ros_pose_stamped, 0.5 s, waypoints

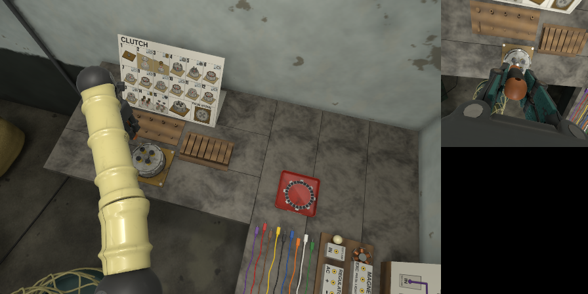R 802 -137 274, 1 -2 -100, -2 -100 2, 31. Base. Camera 543 -580 1071, 37 17 -91, 41 -91 0
pose: {position: {x: 0.8015, y: -0.1372, z: 0.2736}, orientation: {x: 1.000, y: -0.010, z: 0.006, w: 0.010}}
gripper: {position: 0.0309}
base: {forward: 0.0000, left: 0.0000, turn_left: 0.000}

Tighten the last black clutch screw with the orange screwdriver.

pose: {position: {x: 0.8049, y: -0.1350, z: 0.2692}, orientation: {x: 0.851, y: -0.525, z: -0.003, w: 0.012}}
gripper: {position: 0.0000}
base: {forward: 0.0000, left: 0.0001, turn_left: 0.000}
